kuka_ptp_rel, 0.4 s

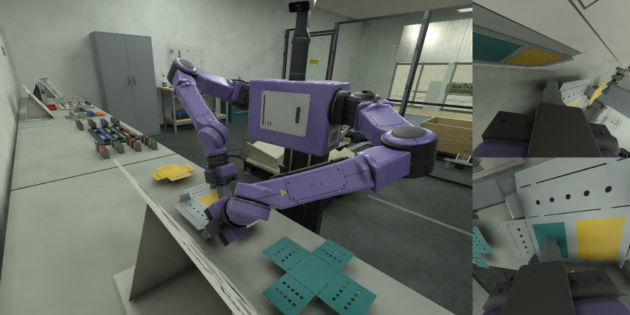R joints 112 19 55 105 -59 -49 94, 445 21 42, 5 30 -95, -13 -94 -30, 0. L joints 81 39 80 83 -40 -57 41, 555 62 23, 0 -67 -74, 0 -74 67, 0. Torso joints 746. Base. Camera 883 449 426, -70 -62 -35, -67 74 2

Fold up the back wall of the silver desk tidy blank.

R: PTP_REL {A1 0.34, A2 0.17, A3 0.06, A4 0.36, A5 0.07, A6 -0.08, A7 0.16}
L: PTP_REL {A1 1.72, A2 0.04, A3 0.65, A4 0.88, A5 1.41, A6 -2.76, A7 -0.08}
SET_torso({t1 -1.7})
